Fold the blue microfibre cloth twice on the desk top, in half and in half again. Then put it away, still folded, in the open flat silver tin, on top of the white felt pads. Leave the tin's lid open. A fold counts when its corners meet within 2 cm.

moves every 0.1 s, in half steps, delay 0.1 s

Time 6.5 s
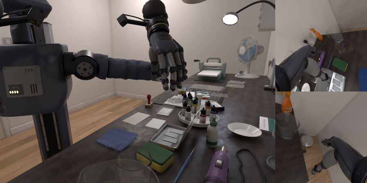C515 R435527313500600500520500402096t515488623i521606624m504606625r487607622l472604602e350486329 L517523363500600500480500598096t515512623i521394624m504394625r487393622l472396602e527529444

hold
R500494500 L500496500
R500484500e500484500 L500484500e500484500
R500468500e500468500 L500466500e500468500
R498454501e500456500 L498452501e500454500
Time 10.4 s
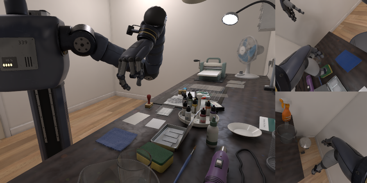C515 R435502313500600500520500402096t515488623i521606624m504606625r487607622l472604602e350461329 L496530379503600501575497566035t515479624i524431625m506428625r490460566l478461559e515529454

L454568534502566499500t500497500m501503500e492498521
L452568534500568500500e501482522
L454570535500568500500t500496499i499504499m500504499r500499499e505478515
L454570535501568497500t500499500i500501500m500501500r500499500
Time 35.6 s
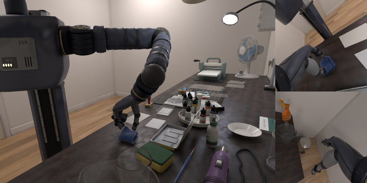C515 R435502313500600500520500402096t515488623i521606624m504606625r487607622l472604602e350461329 L491572389499600500591501458036t515479624i524428626m506427625r490460566l479461559e527492445

L500530500
L500518500
hold
Lt500499501i500502500m500502501
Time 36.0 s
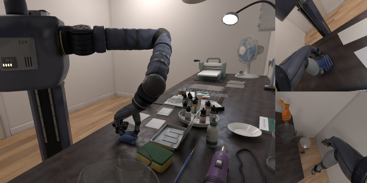C515 R435502313500600500520500402096t515488623i521606624m504606625r487607622l472604602e350461329 L491578389500600500591500459035t515478624i524428626m506428625r490460566l479461559e528493442

Lt500497500m500501500
Lt501492499i499505499m500503499r500500498l500499498
Lt501488498i499507499m500505499r500500497l501500497
Ll501500497
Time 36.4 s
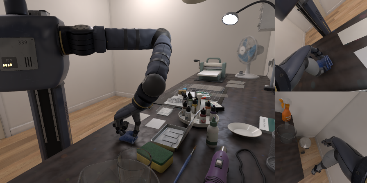C515 R435502313500600500520500402096t515488623i521606624m504606625r487607622l472604602e350461329 L491578389500600500591500459030t515476624i524431625m506430624r490460565l479461558e528493443

Lt501491498i500505499m500504499r500500497l501499497
Lt501493498i500505499m500504499r500500497l501500498
Ll500500498
Lt500495499r500500497l500500498
Ll500500498
Lt500494499m500503499r500499497l500499498
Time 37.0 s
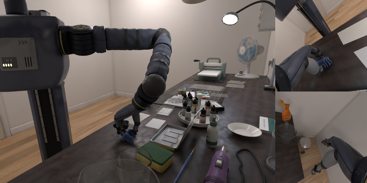C515 R435502313500600500520500402096t515488623i521606624m504606625r487607622l472604602e350461329 L491578389500600500591500459018t516468623i523436624m506434624r491460560l479460554e528493442

Li499504500m500503500l500499498
hold
Lm500504500r499499499l500499499
Lt501493499i500505499
Lm500504499r499499499l500499499
Lr500499499
Lt500492498i499505499m500505499
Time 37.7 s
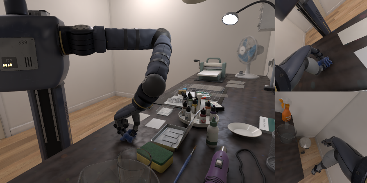C515 R435502313500600500520500402096t515488623i521606624m504606625r487607622l472604602e350461329 L491578389500600500591500459017t516468623i524437625m507436625r490458556l478458551e528493443

Lr500498499
Lt500491498
Li500505499
L500504500
L500486500i500506499
L501464502i499506498m499505498
L507452501t501491497
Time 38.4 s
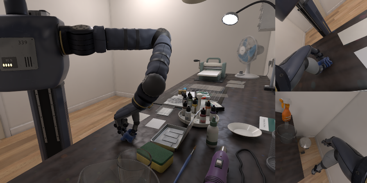C515 R435502313500600500520500402096t515488623i521606624m504606625r487607622l472604602e350461329 L491577389500600500591500459015t515467624i524438625m507437625r490457556l478458551e528493443

L515450500500498500500i499506498
L523462498497482499500m500504499
L531478497495462498500t501491498
L541490499495448498500e482486558
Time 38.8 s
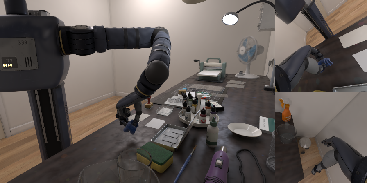C515 R435502313500600500520500402096t515488623i521606624m504606625r487607622l472604602e350461329 L494567389500600499593500464013t515467623i524439625m506438624r490457556l478458551e526490449

L548496500493438499500
L554498498490434498500m500504499
L558500498492434497500t502490498
L560502497492434497500t503490497m500505498
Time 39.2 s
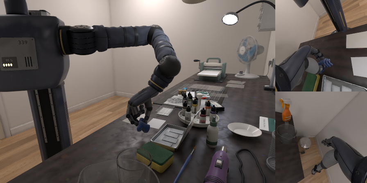C515 R435502314500600500520500402096t515488623i521606624m504606625r487607622l472604602e350461329 L504566389503600494600498507012t513466624i524440625m506438625r490457556l478458551e522487461

L560502497492434497500i499505499
L560502497491434495500i499506499
L558502498491434495500m499505498
L560502497490434498500
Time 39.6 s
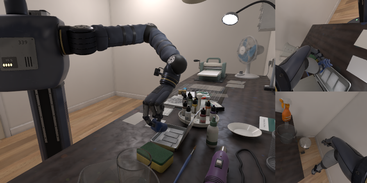C515 R435502313500600500520500402096t515488623i521606624m504606625r487607622l472604602e350461329 L518566388509599492584497554011t512466624i524441625m507439625r490457556l478458551e517484470

L558500498490438498500t504490497
L537500499494460496500m500505498
hold
L499500498500498500500
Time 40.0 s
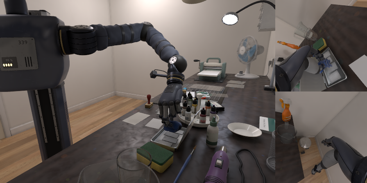C515 R435502314500600500520500402096t515488623i521606624m504606625r487607622l472604602e350461329 L529567388514599491555500583010t512465623i524442625m506439625r490457556l478458551e513482475

hold
hold
L496512500502500504500
L491524500506500508500
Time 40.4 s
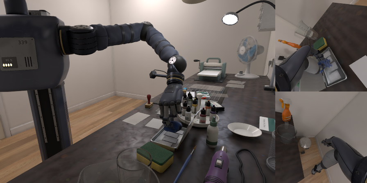C515 R435502313500600500520500402096t515488623i521606624m504606625r487607622l472604602e350461329 L529567388514599491554500584010t512465623i524442625m507439625r490457556l478458551e513482475

L491530500507500510500
L496528500506500508500
L499520498
L503514497
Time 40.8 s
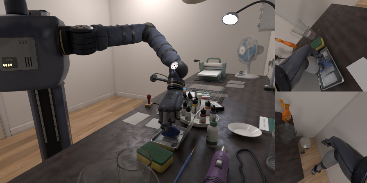C515 R435502313500600500520500402096t515488623i521606624m504606625r487607622l472604602e350461329 L527572388508600495554500584010t512465623i524442625m507439625r490457556l478458551e516483472

L503512497
L505512498t504491498
L504508498t503494499i499503499m499504499r500501502l500501501
L502504499t503499500i500499499m500501500r500501503l501501503
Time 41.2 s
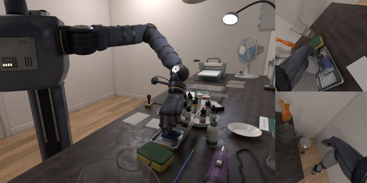C515 R435502313500600500520500402096t515488623i521606624m504606625r487607622l472604602e350461329 L528575387507600495554500584009t512465623i524442625m507439625r490457556l478458551e517485470

Lt503504501i500496500m500498501r500502508l501503506
Lt503504501i500496500r500502505l500502505
Li500497500m500498500r500501503l500501503
Lt502505500i500496500m500497500r500500502l500500502
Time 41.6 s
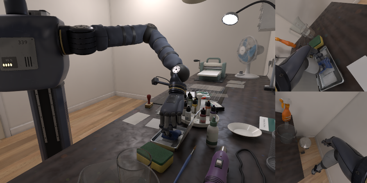C515 R435502313500600500520500402096t515488623i521606624m504606625r487607622l472604602e350461329 L528575387508600495554500584015t514468624i524438625m507438625r490459562l479461556e517485470

Lt502506500i500494500m500495500r500500502
Lt502506500l501500502
Lt501505500r500500502
Lt500507500i500497500m500497500l500500502
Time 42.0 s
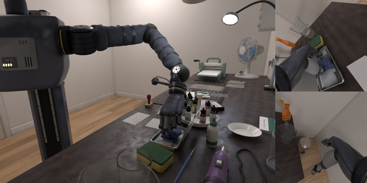C515 R435502313500600500520500402096t515488623i521606624m504606625r487607622l472604602e350461329 L528575387508600495554500584025t516473624i524433625m507433625r490459564l478461558e517485470

Li500498500l500500501
Lt500508500i500497500m500496500r500501501
Lt500508500i500497500m500496500
Li500497500
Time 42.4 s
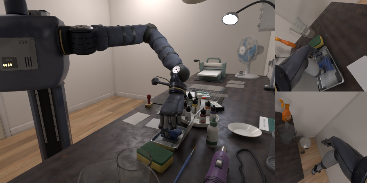C515 R435502313500600500520500402096t515488623i521606624m504606625r487607622l472604602e350461329 L528575387508600495554500584033t515478624i524430625m507430625r490459566l479461559e517485469

hold
L500502500t501502501
hold
Lt501499501
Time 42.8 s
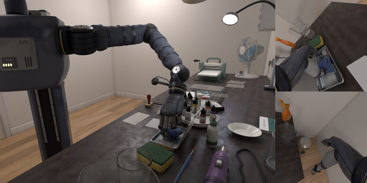C515 R435502313500600500520500402096t515488623i521606624m504606625r487607622l472604602e350461329 L528575387508600495554500584042t515484624i524427625m507427625r490460566l479461559e517485469

hold
Lt500498500
Lt500501500i500497500m500497500
L500494500
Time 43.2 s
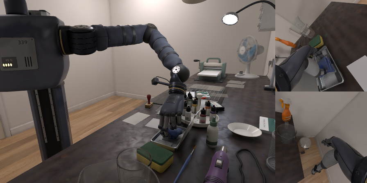C515 R435502313500600500520500402096t515488623i521606624m504606625r487607622l472604602e350461329 L528575387508600496554500584041t515482625i524427625m507427625r490460566l479461559e517485469

L500486500t500504500i500496500m500496500
L500480500t500505500i500496500m500496500
L498476501
L496464502t500502500
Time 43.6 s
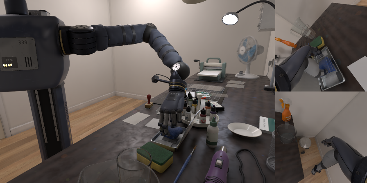C515 R435502313500600500520500402096t515488623i521606624m504606625r487607622l472604602e350461329 L529572387508600496554500584049t515486624i524422625m507422625r490460566l479461559e516484470

L491450504t500502500i500497500m500497500
L473434512t500509500i500490500m500490500
L453426523t500508500e458476549
L443422530501500502500
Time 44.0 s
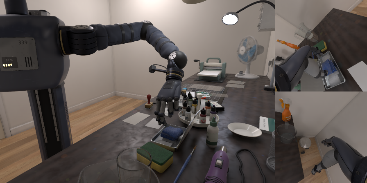C515 R436502313500600500520500402096t515488623i521606624m504606625r487607622l472604602e350461329 L524560389508600495554500584062t515492625i524415625m507415626r490460566l479461559e513480475

L442426528
L462452519
hold
L499500498
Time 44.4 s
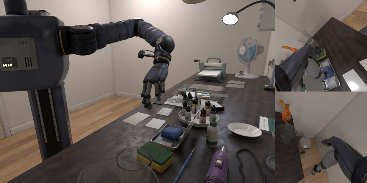C515 R435502314500600500520500402096t515488623i521606624m504606625r487607622l472604602e350461329 L515548394508600496554500584069t515495624i524411625m507411625r490460566l479461559e503475485

L501502497
L502504499t500497500i500504500m500503500
L515522495t500488500i500512500m500512500
L534546487i500513500
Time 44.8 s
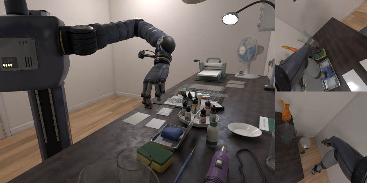C515 R435502313500600500520500402096t515488623i521606624m504606625r487607622l472604602e350461329 L515549393507600496554500584066t515494624i524413625m507413626r490460566l479461559e503475485

L546560484t500489500i500512500m500512500
L546562484t500491500i500505500m500506500
L540558487t500498500i500505500m500506500
L534554487t500497500
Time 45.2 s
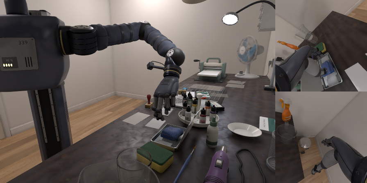C515 R436502313500600500520500402096t515488623i521606624m504606625r487607622l472604602e350461329 L525561390506600496554500584040t515481625i524426625m507426626r490460566l479461559e510480478

L524550489t500500499i500501500m500502500
L515544494t500494499i500502500m500503499r500500499l500500499
L507536497t500499500i500501500m500501500r500499500l501500500
L504528498t500496500i500503500m500503499r500500499l500500499
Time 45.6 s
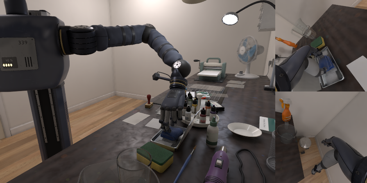C515 R436502313500600500520500402096t515488623i521606624m504606625r487607622l472604602e350461329 L529572388506600496554500584033t515478624i524429625m507430625r490460566l479461559e515485472

L502522499t500501500i500499500m500498500r500500501l500500501
L500520500i500499500
L500514500t500501500i500498500
L500508500500502500500t500501501
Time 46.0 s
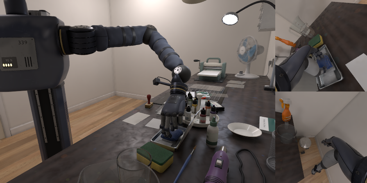C515 R435502313500600500520500402096t515488623i521606624m504606625r487607622l472604602e350461329 L530576388507600495554500584032t515477624i524430625m507430624r490460566l478461560e517486470

Lm499498501
Lt500502501i500498501
L501506502
L499498503m500498502
L499488503t500506500i501495500m500494501
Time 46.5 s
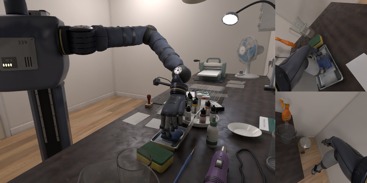C515 R435502314500600500520500402096t515488623i521606624m504606625r487607622l472604602e350461329 L530576388507600495555500584032t515476624i523429625m506429625r490460567l478461560e517487470

L500480500t500509500i501492500m500492501
L500470500t500506500i501495500m500495500
L493458503t500509500i500491500m500491500
L485444505t500513500i500488500m500488499
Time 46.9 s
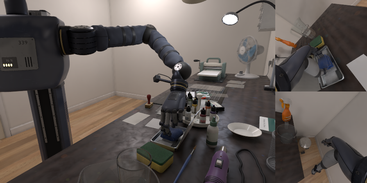C515 R436502313500600500520500402096t515488623i521606624m504606625r487607622l472604602e350461329 L530572388507600495555500584046t515484624i524423626m506422626r490460567l478461560e516485472

L468434512t500511500
L452428519500498500500
L441426524
L441430524502500499500
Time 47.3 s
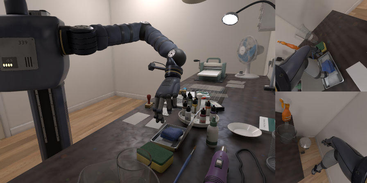C515 R436502313500600500520500402096t515488623i521606624m504606625r487607622l472604602e350461329 L523558390507600495554500584069t515495625i524411626m506411625r490460567l478461560e510480479

L461456515
L486484504
L500500500
L502502499
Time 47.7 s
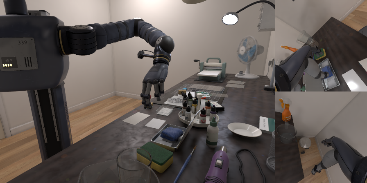C515 R435502314500600500520500402096t515488623i521606624m504606625r487607622l472604602e350461329 L515548394508600496554499584070t515496624i524411626m506410625r490460567l478461560e503475485

hold
hold
hold
hold
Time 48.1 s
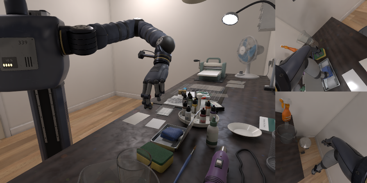C515 R435502313500600500520500402096t515488623i521606624m504606625r487607622l472604602e350461329 L515549394507600496554499584070t515496624i524411626m506410625r490460567l478461560e503475485

hold
hold
hold
hold
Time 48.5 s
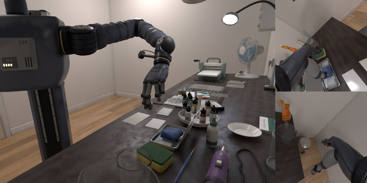C515 R435502313500600500520500402096t515488623i521606624m504606625r487607622l472604602e350461329 L515549394507600496554499584070t515496624i524411626m506410625r490460567l478461560e503475485

hold
hold
hold
hold
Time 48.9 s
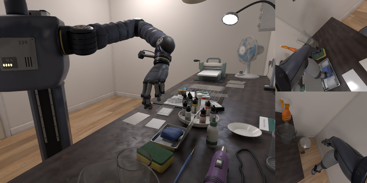C515 R435502313500600500520500402096t515488623i521606624m504606625r487607622l472604602e350461329 L515549394507600496554499584070t515496624i524411626m506410625r490460567l478461560e503475485

hold
hold
hold
hold
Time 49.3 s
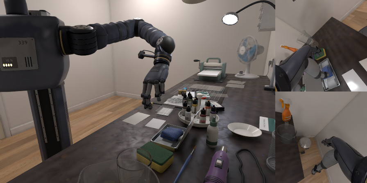C515 R435502313500600500520500402096t515488623i521606624m504606625r487607622l472604602e350461329 L515549394507600496554499584070t515496624i524411626m506410625r490460567l478461560e503475485

done
